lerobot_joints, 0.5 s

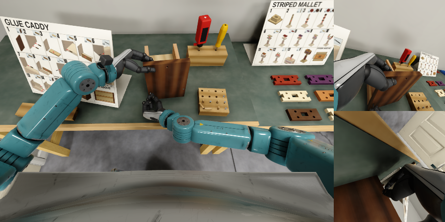R joints 40 20 -85 99 -30 -36 -38, 460 69 857, 98 19 -6, -19 86 -47, 0, tips 15 38 123, 17 52 125, 7 45 63. L joints 27 35 -34 117 43 -43 75, 494 52 994, 7 -89 -45, -100 -9 4, 11, tips 16 -34 124, 21 -60 125, 4 -61 124. Torso joints 328. Base. Head 0 62. Camera 125 0 1364, 47 0 -88, 0 -100 0
{"right_j1.pos": 39.8, "right_j2.pos": 20.1, "right_j3.pos": -84.6, "right_j4.pos": 99.1, "right_j5.pos": -29.9, "right_j6.pos": -35.8, "right_j7.pos": -38.1, "right_grip.pos": 0, "right_thumb_x.pos": 15.1, "right_thumb_y.pos": 37.5, "right_thumb_z.pos": 123.3, "right_index_x.pos": 16.6, "right_index_y.pos": 52.3, "right_index_z.pos": 124.7, "right_middle_x.pos": 6.6, "right_middle_y.pos": 45.3, "right_middle_z.pos": 62.5, "left_j1.pos": 27.2, "left_j2.pos": 34.7, "left_j3.pos": -33.8, "left_j4.pos": 116.8, "left_j5.pos": 43.0, "left_j6.pos": -42.9, "left_j7.pos": 74.7, "left_grip.pos": 12, "left_thumb_x.pos": 15.6, "left_thumb_y.pos": -34.0, "left_thumb_z.pos": 123.6, "left_index_x.pos": 21.0, "left_index_y.pos": -59.8, "left_index_z.pos": 125.1, "left_middle_x.pos": 3.6, "left_middle_y.pos": -60.7, "left_middle_z.pos": 124.2, "t1.pos": 327.7, "forward.pos": 0.0, "left.pos": 0.0, "turn_left.pos": 0.0, "pan.pos": 0.0, "tilt.pos": 62.1}

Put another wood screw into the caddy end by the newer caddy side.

{"right_j1.pos": 41.4, "right_j2.pos": 19.8, "right_j3.pos": -85.6, "right_j4.pos": 98.1, "right_j5.pos": -29.7, "right_j6.pos": -35.6, "right_j7.pos": -36.5, "right_grip.pos": 0, "right_thumb_x.pos": 15.7, "right_thumb_y.pos": 42.9, "right_thumb_z.pos": 121.6, "right_index_x.pos": 17.4, "right_index_y.pos": 47.9, "right_index_z.pos": 123.2, "right_middle_x.pos": 6.6, "right_middle_y.pos": 45.3, "right_middle_z.pos": 62.4, "left_j1.pos": 27.2, "left_j2.pos": 34.6, "left_j3.pos": -34.1, "left_j4.pos": 116.1, "left_j5.pos": 43.1, "left_j6.pos": -42.6, "left_j7.pos": 74.3, "left_grip.pos": 0, "left_thumb_x.pos": 19.9, "left_thumb_y.pos": -76.2, "left_thumb_z.pos": 99.5, "left_index_x.pos": 19.4, "left_index_y.pos": -28.0, "left_index_z.pos": 108.1, "left_middle_x.pos": 4.6, "left_middle_y.pos": -45.9, "left_middle_z.pos": 117.3, "t1.pos": 327.9, "forward.pos": 0.0, "left.pos": 0.2, "turn_left.pos": 0.0, "pan.pos": 0.1, "tilt.pos": 62.0}
